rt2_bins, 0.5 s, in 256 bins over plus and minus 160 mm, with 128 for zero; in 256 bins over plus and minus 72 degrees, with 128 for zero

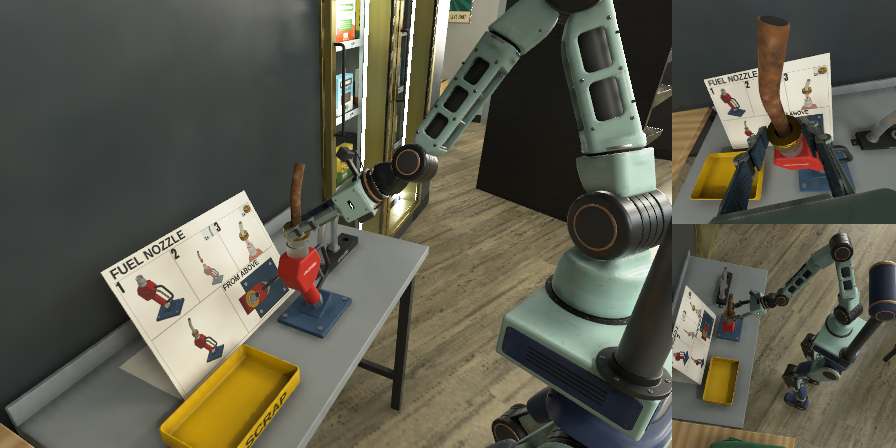R 517 267 285, 69 44 -58, 53 -85 -1, 53. Camera -152 719 720, 68 -56 -47, -63 -77 0

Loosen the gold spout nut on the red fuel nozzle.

0 129 127 129 128 127 182 182
